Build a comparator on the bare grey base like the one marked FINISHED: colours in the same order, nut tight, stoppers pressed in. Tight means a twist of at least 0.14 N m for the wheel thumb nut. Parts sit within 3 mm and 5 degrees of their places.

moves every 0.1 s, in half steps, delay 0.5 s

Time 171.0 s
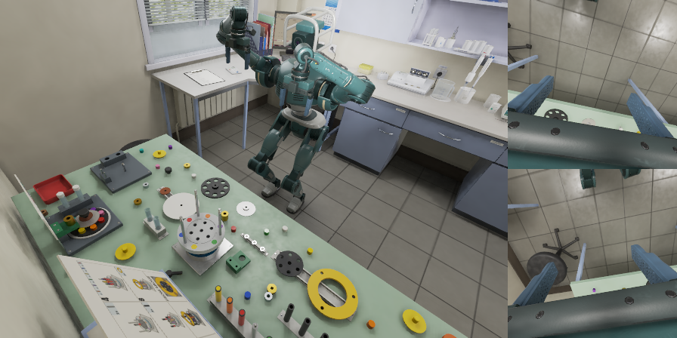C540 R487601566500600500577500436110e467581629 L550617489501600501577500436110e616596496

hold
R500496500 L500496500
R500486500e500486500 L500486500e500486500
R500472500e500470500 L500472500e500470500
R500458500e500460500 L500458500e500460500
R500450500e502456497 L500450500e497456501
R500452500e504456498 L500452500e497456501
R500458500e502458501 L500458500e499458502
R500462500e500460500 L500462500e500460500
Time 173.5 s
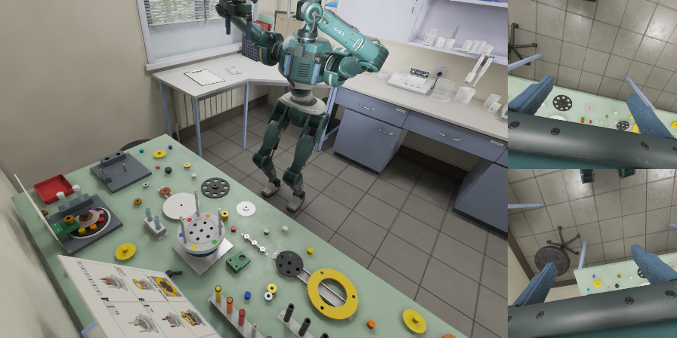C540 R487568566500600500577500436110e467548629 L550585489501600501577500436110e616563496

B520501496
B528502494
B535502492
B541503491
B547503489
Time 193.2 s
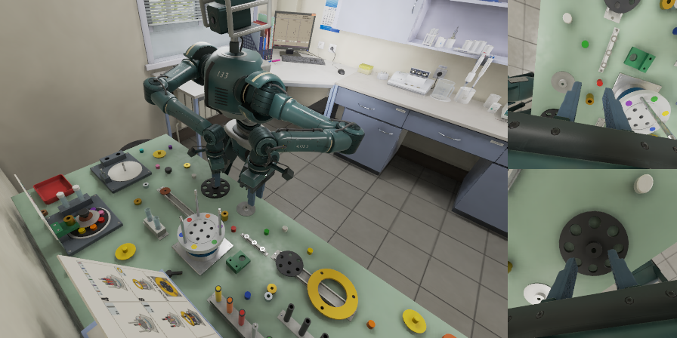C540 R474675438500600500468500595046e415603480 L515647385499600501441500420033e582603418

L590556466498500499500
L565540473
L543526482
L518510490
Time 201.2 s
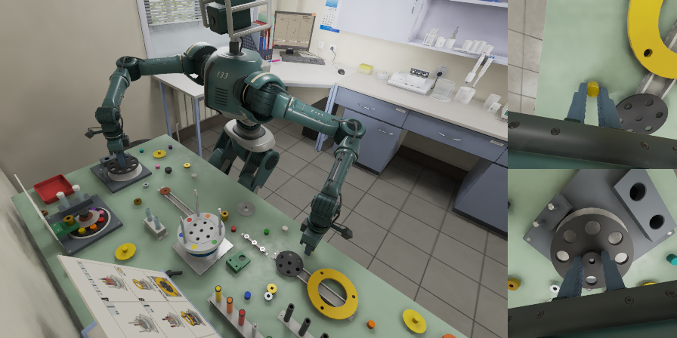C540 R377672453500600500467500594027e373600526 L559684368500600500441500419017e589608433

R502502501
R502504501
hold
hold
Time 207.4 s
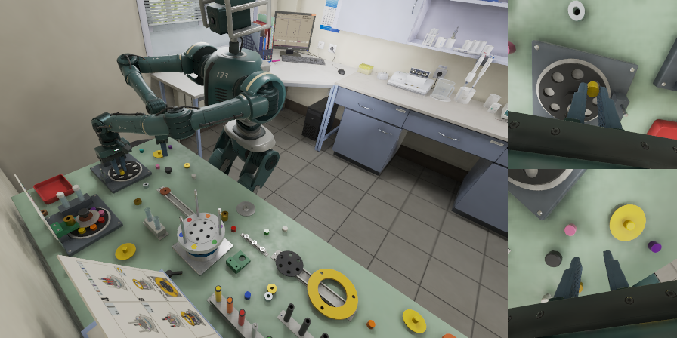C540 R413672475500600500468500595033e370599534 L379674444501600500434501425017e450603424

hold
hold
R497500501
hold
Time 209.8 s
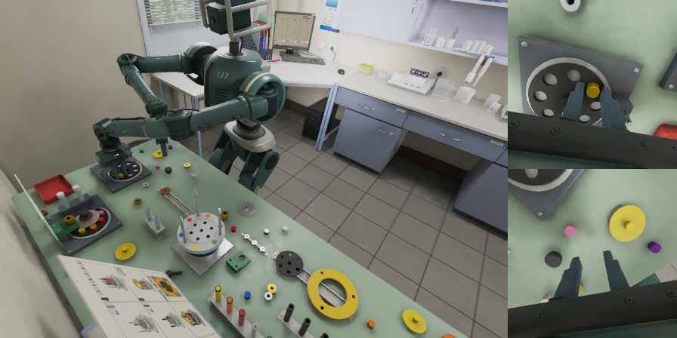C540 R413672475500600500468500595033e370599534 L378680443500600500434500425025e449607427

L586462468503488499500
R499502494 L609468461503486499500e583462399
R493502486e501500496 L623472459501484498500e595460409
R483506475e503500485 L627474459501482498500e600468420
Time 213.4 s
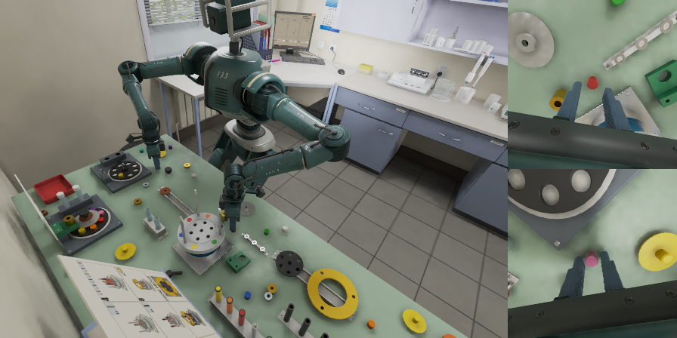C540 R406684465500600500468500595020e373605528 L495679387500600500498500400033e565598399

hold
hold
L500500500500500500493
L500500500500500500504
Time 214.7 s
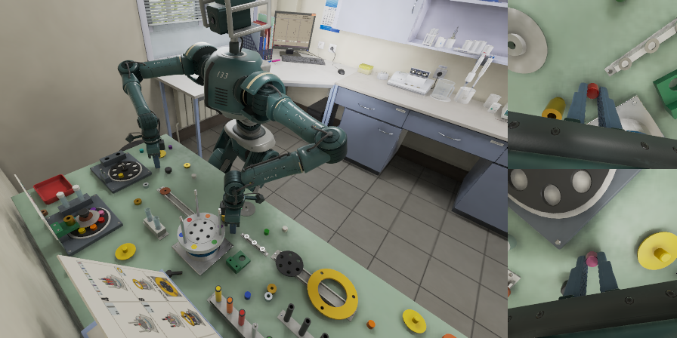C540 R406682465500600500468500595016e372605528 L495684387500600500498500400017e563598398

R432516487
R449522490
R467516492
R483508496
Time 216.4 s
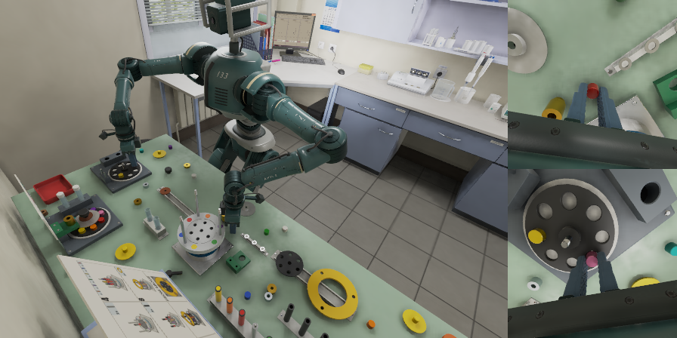C540 R384678461500600500468500595016e371603532 L495684387500600500498500400017e563598398

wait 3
R500500500500500500515
R500498500500500500509 L500498500
R500488500 L500488500
R502474504499500502508 L500474500
R511462519 L500456500
R525458538 L499438502
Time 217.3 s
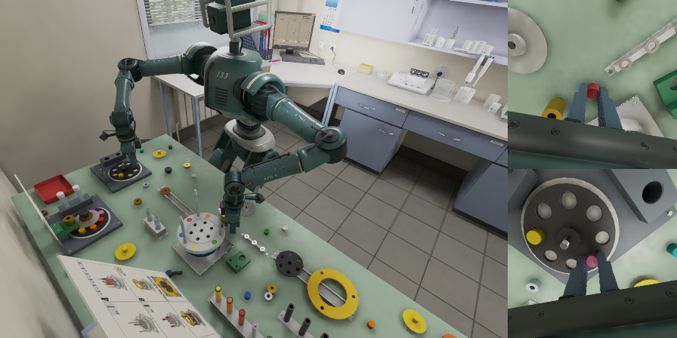C540 R384679461500600500468500595016e371603532 L495684387500600500498500400017e563598398

R543468569501500498500 L497422501
R557482595 L496410502
R566498610 L482410512500502500500
R571510614e498502580 L463418524500504500500
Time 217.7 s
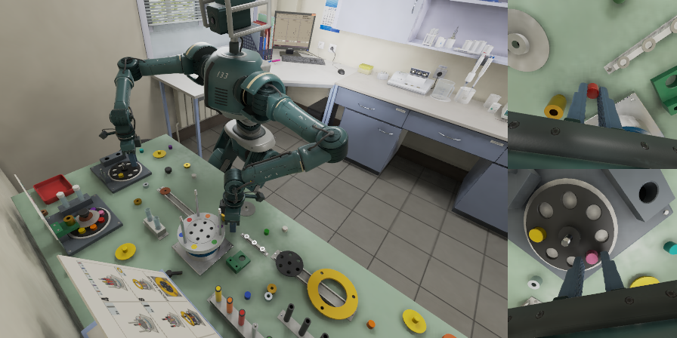C540 R384676461500600500468500595029e371602532 L495681387500600500498500400017e564598398

R567520606e502506570 L441434535501506498500
R558526593e505514558 L425452544502508501500
R544526567e504518541 L409474555502510501500
R527518542e504512524 L399494563500512500500e389474446
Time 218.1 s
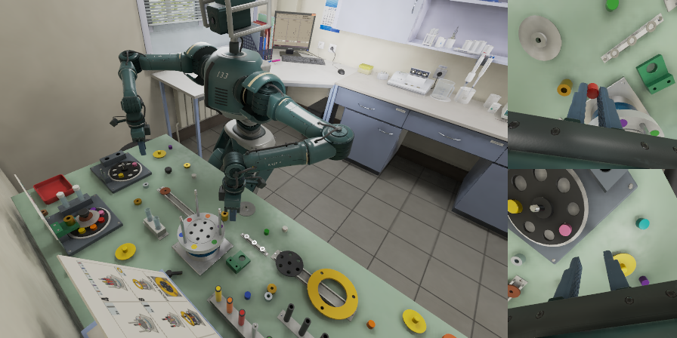C540 R393669475500600500468500595034e369598545 L495664387500600500498500400017e568598401

R511510519e502504511 L392508566500514500500e378474453
L391516567502514501500e368484464
R502502501 L393526568502512501500e361492478
L394532567501512503500e361496493
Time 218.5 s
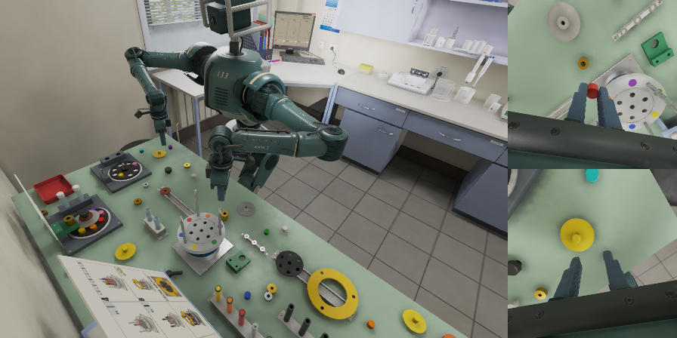C540 R408673498499600500468500595034e369600560 L483650394500600500493500400017e558595395

R500500500 L394534567501512503500
L392534566501512503500
L393534564499512502500
L392532566499512502500
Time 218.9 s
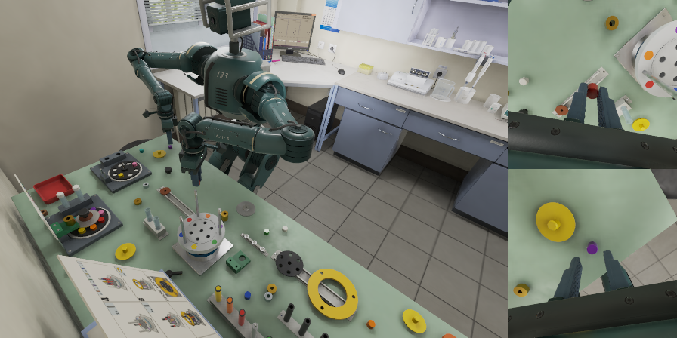C540 R411675504500600500468500595034e370601563 L461650409501600500483500401017e531590384

L392532566501512503500e386518550
L393534564501512503500e391518560
L393536564499514502500e399522570
L396534561499514502500
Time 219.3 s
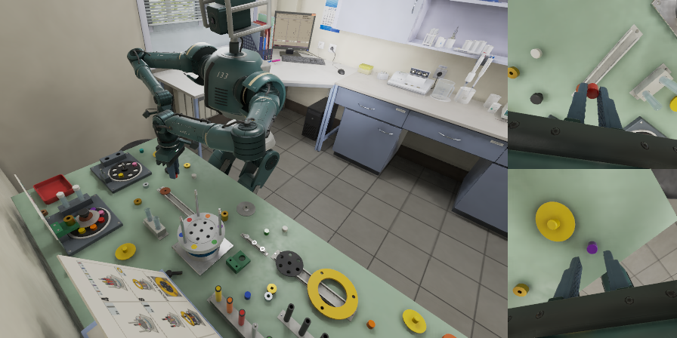C540 R411675504500600500468500595034e370601563 L437657424501600500474500403017e500591385

L403536556501512503500
L419538547501508503500
L440530533499506502500
L461520520499504502500
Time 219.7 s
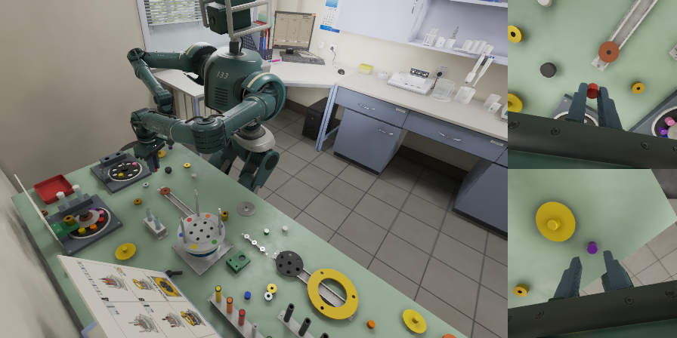C540 R411675504500600500468500595034e370601563 L414664439501600500466500406017e474595397

L481512507
hold
hold
hold
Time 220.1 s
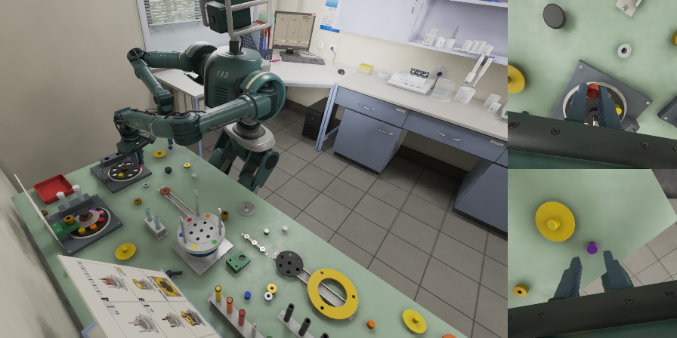C540 R411676504500600500468500595034e370601563 L393672452501600500458501409017e456602414

hold
hold
R496518499 L501508496
R493536500 L503516492
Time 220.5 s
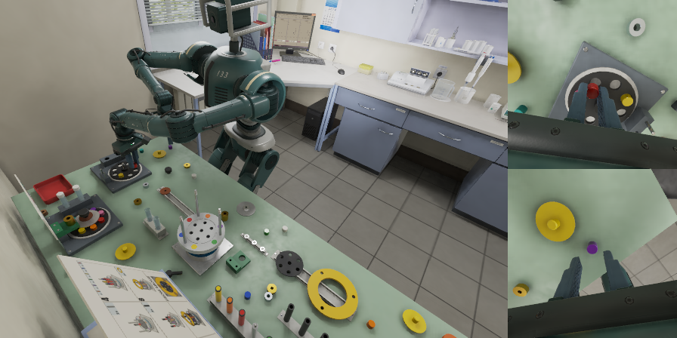C540 R411675504500600500468500595034e370601563 L388675455500600500456500410017e452604420

R496538499 L502520494
R500528500500500500477 L501516498
R500516500 L499512502
R500506500 L500508500
R500502500 L500504500
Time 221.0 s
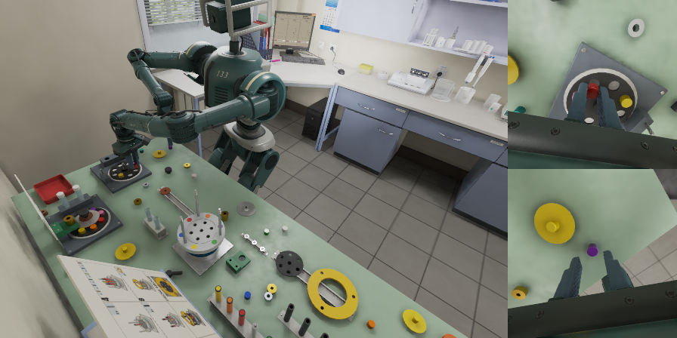C540 R411678504500600500468500595034e370602563 L388676455500600500456500410017e452605420

hold
hold
R500502500500500500494
hold
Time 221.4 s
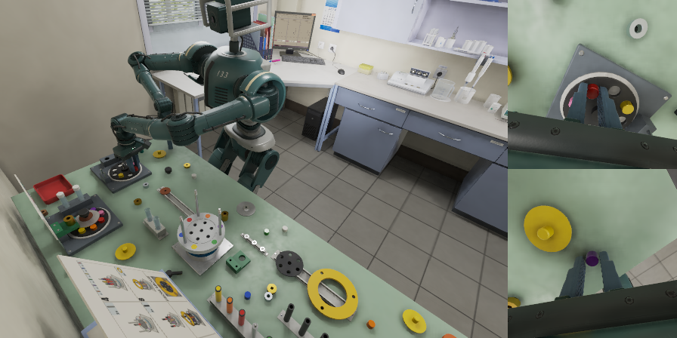C540 R410683504500600500468500595018e370605563 L388679454500600500456500410017e453607420

hold
L500500500500500500514
L500498500500500500509
L500490500
R500500500 L503476499500500500507
R500490500 L517464499e509472479
R498476499498502499500 L539458499e522464462
R490454489498510499500 L572464499e538468446
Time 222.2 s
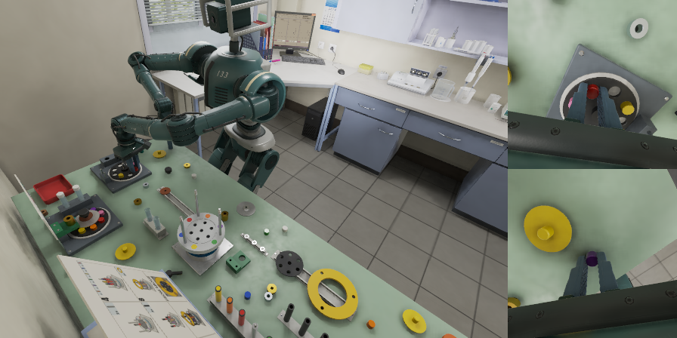C540 R410683504500600500468500595016e370605562 L388679454500600500456500410019e453607420

R477442473500518500500 L601474499
R461448450502532501500e494468472 L619488497
R444460432502546501500e493474464 L628498498501500498500
R433478420500554500500e496488452 L630510499
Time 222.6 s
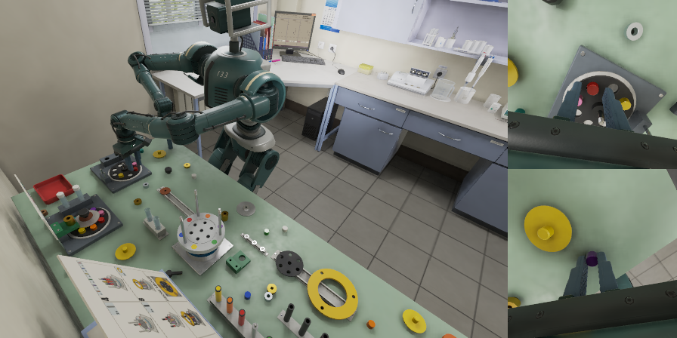C540 R410683504500600500468500595016e370605563 L390675454500600500456500410035e454604418

R427494414500556500500 L630518499
R427502414500558500500 L618526499
R429504415500558500500 L602528498501502498500
R435514424499552502500 L575526499
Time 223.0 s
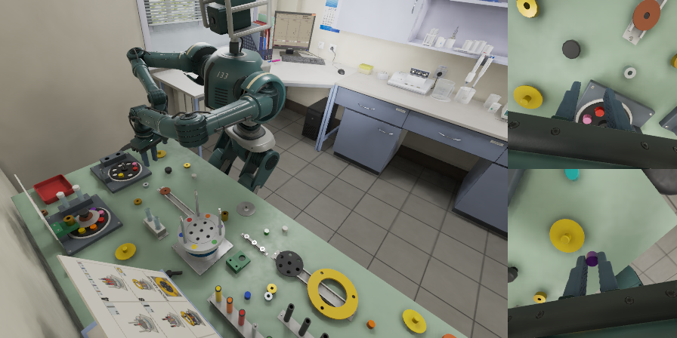C540 R405672498500600500482500598017e370599561 L411669453499600499456499410035e465598404

R443524434499544502500 L548520500501500498500
R459526454499532502500 L523510501
R475520472499520502500
R487510487499510502500
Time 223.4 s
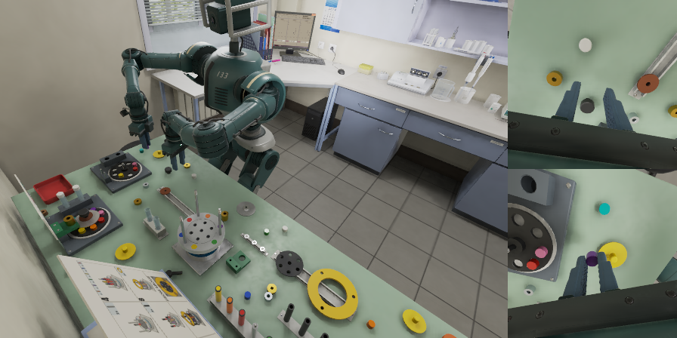C540 R392669482500600500519499598017e369598550 L435671453499600499456499410035e480598393

hold
R500502500
hold
hold
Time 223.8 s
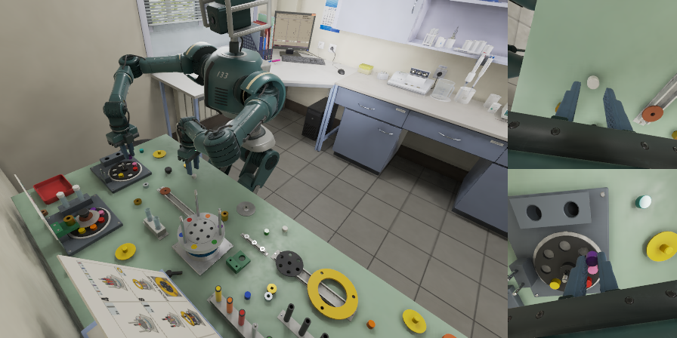C540 R378673465501600501556499583017e370602538 L450676452500600500456500410035e486601390

hold
R500508500 L499516497
R501516498 L498532496
R501520498 L499534497
R501516498e501498496 L500526500500500500465
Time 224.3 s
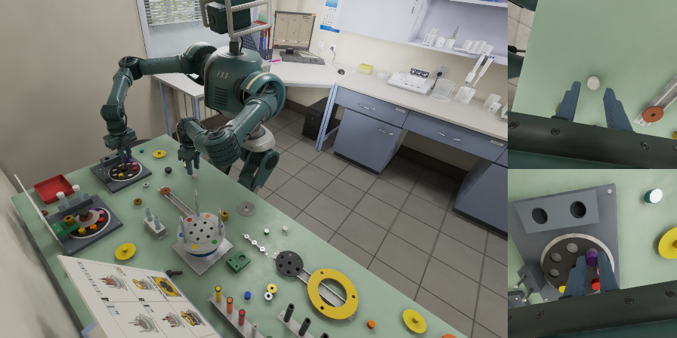C540 R376674463500600500560500580017e370603536 L450676452500600500455500410035e486601390

R500512500e500498500 L502514501
R500508500 L498506499
L498502499
hold
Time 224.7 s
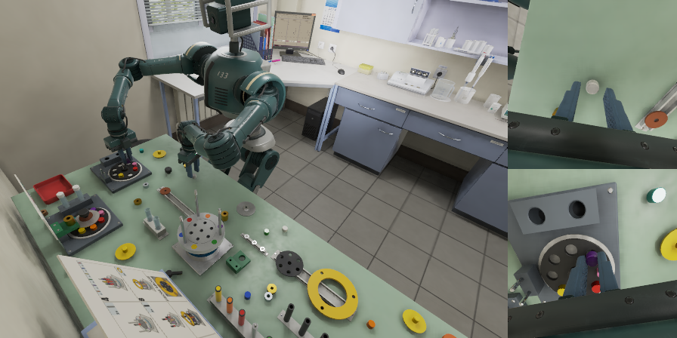C540 R376677463500600500559500580017e370604536 L450680452500600500456500410035e486603390

hold
hold
hold
R500500500
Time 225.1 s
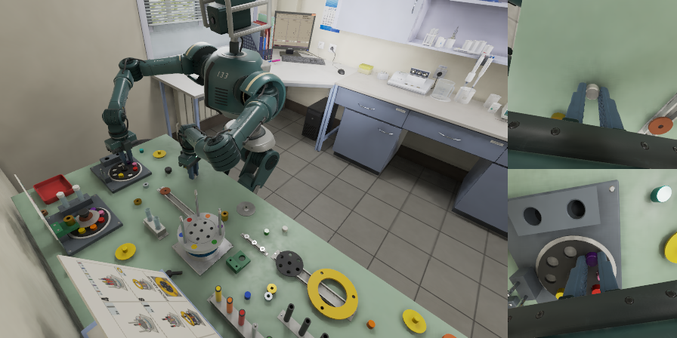C540 R376679463500600500559500580017e371604535 L450683452500600500455500410019e486605390

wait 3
R498500499500500500515
R498500499500500500508
hold
hold
R500496500 L500496500
R502488501 L500484500
R502476508500500500508 L498466492
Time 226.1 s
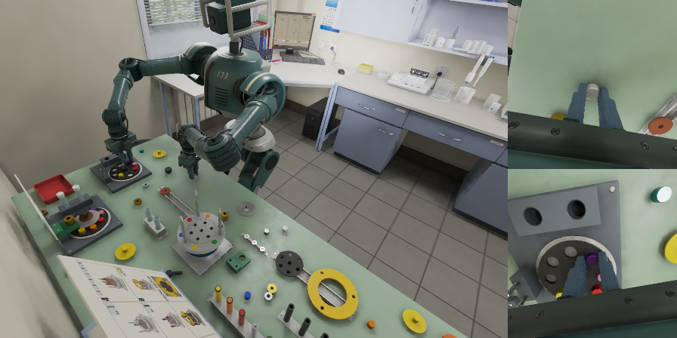C540 R376679463500600500560500580024e371604535 L450683452500600500455500410019e486605390

R502464523 L493448474
R504462545500496500500 L489440447
R508472575500492500500 L481446416
R510490598500492500500 L474456390
R510514598500492500500 L474462380
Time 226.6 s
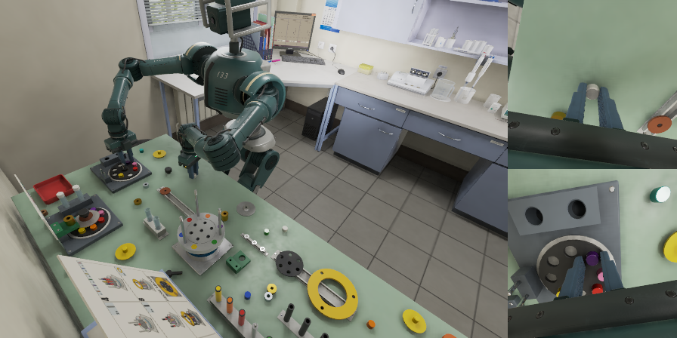C540 R376677463500600500559500580025e370603536 L450681452500600500456500410019e486605390

R510530583501492498500 L473466377
R508528558501494498500 L475468378e539480495
R503520535 L474468375e528480497
R502510516 L475470378
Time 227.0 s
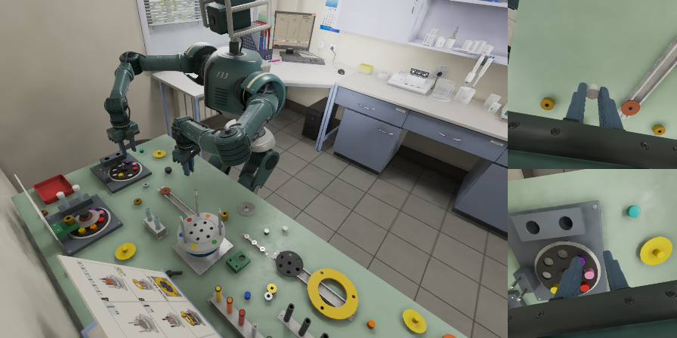C540 R377670473500600500557500582033e369599546 L447670440500600500455500411019e496596386

L476482386
L480504403497500501500
L484522422
L487526446
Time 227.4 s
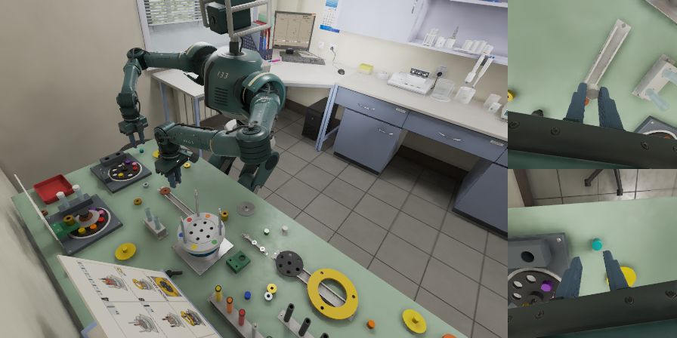C540 R380674491500600499552500585033e370600564 L441662414500600501455501411019e508592384

L492520468498500499500
L497512486
hold
hold
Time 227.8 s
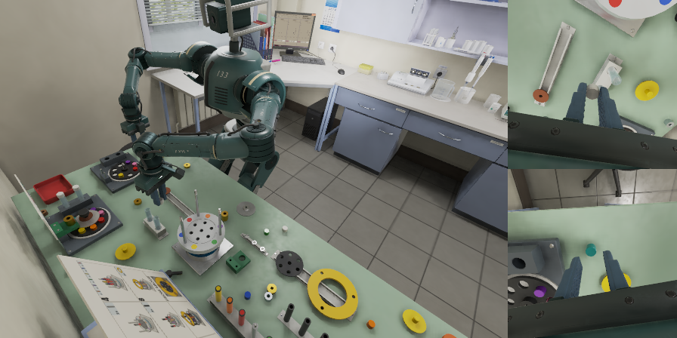C540 R380676493500600500552500585033e370601565 L435658389500600501455501410019e509591384

hold
hold
hold
R500506500
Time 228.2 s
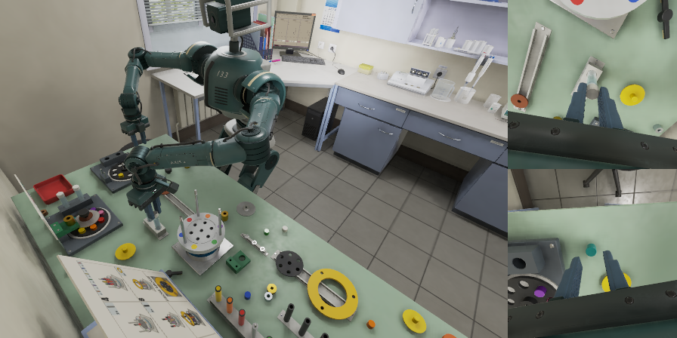C540 R380676493500600500552500585033e370601565 L433662381500600501456501410019e507594384

R498510499 L499502502
R498512499
R500512500 L500504500
R500512500
R500512500 L500504500
R498510499
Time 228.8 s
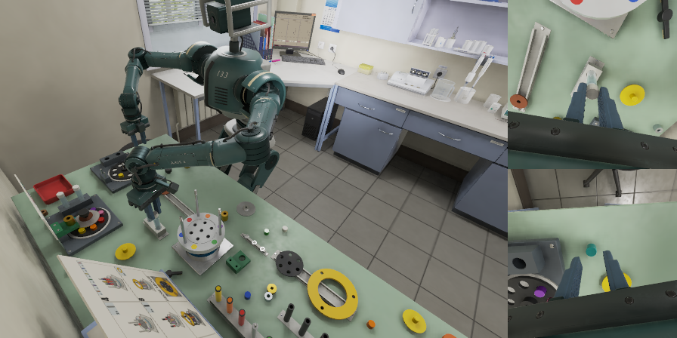C540 R380676493500600500552500585033e370601565 L433662381500600500456501410019e507594384

R498510499 L500504500
R500512500
R500512500 L501504503
R500510500 L501504503
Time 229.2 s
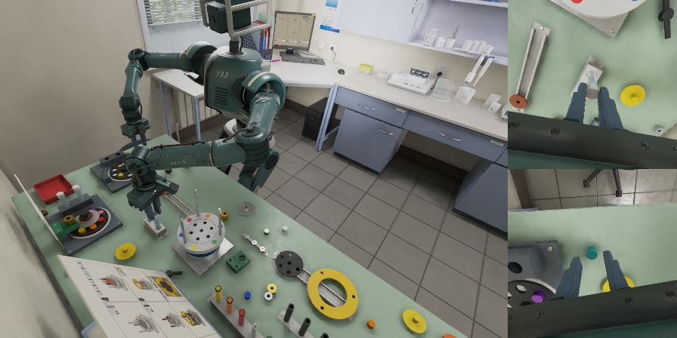C540 R379679493500600500552500585033e370602564 L433663381500600500455501410019e507594384

R500510500500500500478 L500504500
R500508500 L500506500
R500506500 L499508502
L499510502
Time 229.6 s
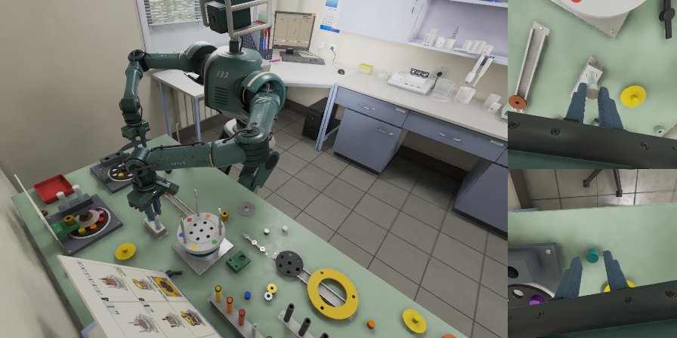C540 R379681493500600500552500585033e370603564 L433664381500600500456501410019e507594384

L500510500
R500502500500500500493 L500510500
R500502500500500500504 L500510500500500500500
hold
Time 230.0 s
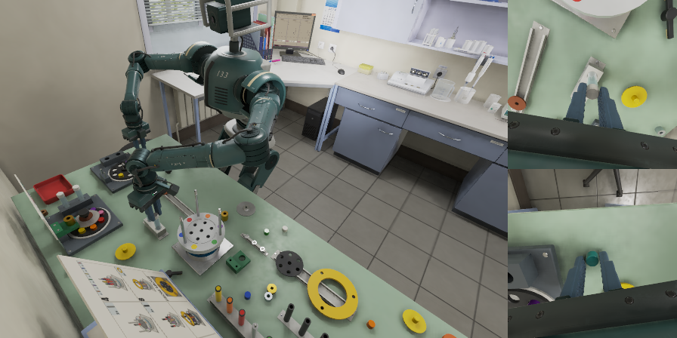C540 R379683493500600500552500585018e370604563 L433665381500600500456501410019e507595384

hold
hold
hold
L500504500
L500500500500500500515
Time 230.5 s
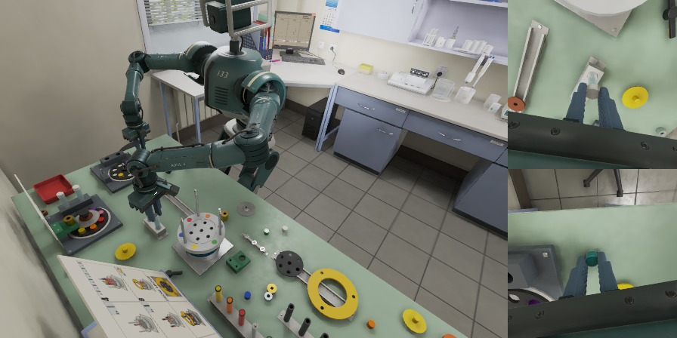C540 R379683493500600500552500585016e370604563 L433666382500600500456500410019e506595384

L500498500500500500511
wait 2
R500500500 L500498500
R500490500 L500488500
R499476497 L501474498500500500504e504482501
R495456485 L503448492
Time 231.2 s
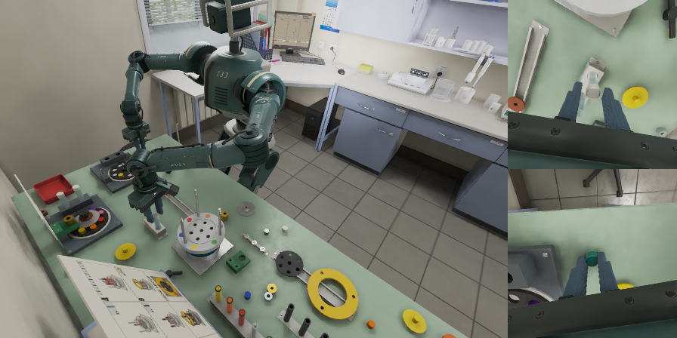C540 R379683493500600500552500585016e370604563 L433665382500600500456500410030e506595384

R489442466e494474472 L504426483
R480440436e491468444 L509408468
R471448409e493478419 L512398456
R466472392 L514404454
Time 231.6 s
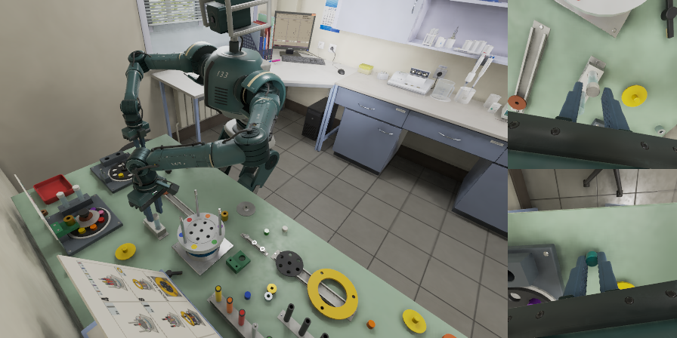C540 R379682493500600500552500585016e370604564 L433663382500600500456500410030e507595384

R465498386 L512418460
R467522397 L510444471
R472532412 L504462479
R478532438 L502482489
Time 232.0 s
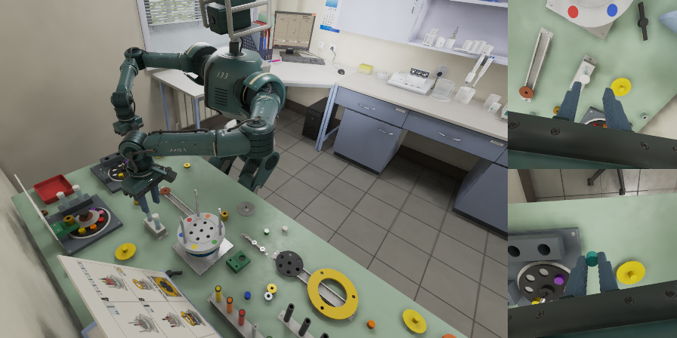C540 R376670482500600500552500585016e369599558 L435646376500600500455500410034e509588384

R486524462
R492514483
R498506496501500503500
hold
